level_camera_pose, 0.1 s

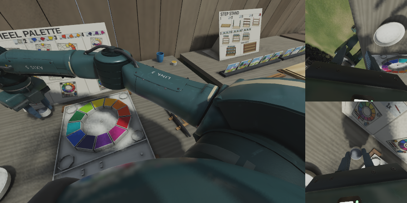R -423 334 277, -15 99 5, 31 0 95, 35. L -415 221 -86, 36 93 -12, 7 10 99, 58. Base. Head -39 46. Camera 378, 0 72 70, 100 0 0
R394583319485599505531500595035 L396555228536593488507510599058 B500500500 E500500

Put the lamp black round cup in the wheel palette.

R401579323485599505531500595032 E501500
